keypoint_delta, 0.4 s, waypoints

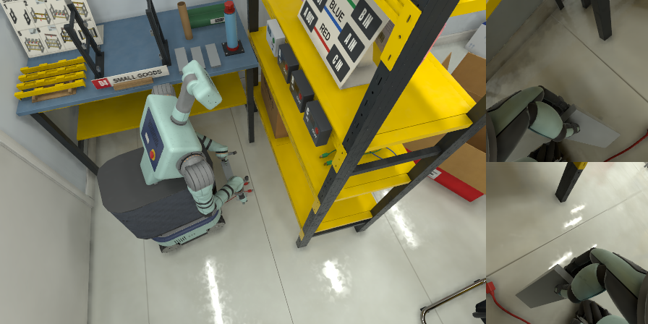R -77 1624 687, -12 92 38, 41 39 -82, 8, tips 13 29 104, 18 49 105, 4 50 105. L -192 1621 942, 16 93 -32, 38 -36 -85, 9, tips 13 -27 104, 19 -48 105, 3 -49 105. Base. Camera 1829, -4 86 50, 100 5 0

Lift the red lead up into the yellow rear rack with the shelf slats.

R500499500504503494497497508t502519493i499488494m500494498 L500500500497503507503497493t502481493i498511495m501507497 B588500499
